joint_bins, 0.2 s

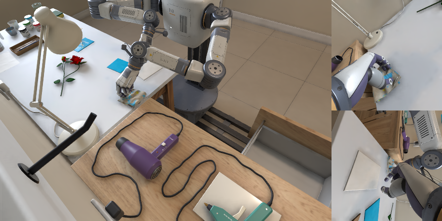R joints 99 26 -92 138 -135 90 -138, 434 -24 808, 55 -34 -77, 53 85 0, 8, tips 15 31 125, 15 63 126, 7 43 75, -10 40 66, -22 39 60. L joints 77 28 -69 101 48 -86 64, 606 51 773, 2 -7 -100, -100 6 -3, 30, tips 15 -25 124, 24 -69 125, 6 -70 125, -10 -40 66, -21 -39 60. Torso joints 441. Base. Camera 955 670 1445, -43 -45 -78, -65 76 -8

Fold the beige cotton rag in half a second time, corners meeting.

128 128 128 128 128 128 128 21 128 128 128 128 128 128 128 128 128 128 128 128 128 128 128 135 122 123 122 127 117 143 79 128 128 128 128 128 128 128 128 128 128 128 128 128 128 128 128 128 128 128
